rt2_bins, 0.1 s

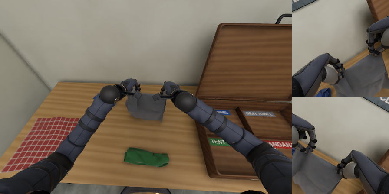R 550 -89 288, 32 21 -92, 95 -2 32, 0, tips 15 42 125, 23 47 125, 7 52 126, -10 43 56, -22 42 51. L 567 49 287, 26 -27 -93, -93 19 -32, 0, tips 16 -42 123, 24 -55 125, 7 -54 125, -10 -43 56, -22 -41 51. Base. Head 0 50. Camera 128 0 771, 64 0 -77, 0 -100 0

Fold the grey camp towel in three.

0 127 128 136 127 124 129 255 128 128 128 128 128 128 128 128 128 128 128 128 128 128 128 127 128 136 128 124 129 255 128 128 128 128 128 128 128 128 128 128 128 128 128 128 128 128 128 128 128 128
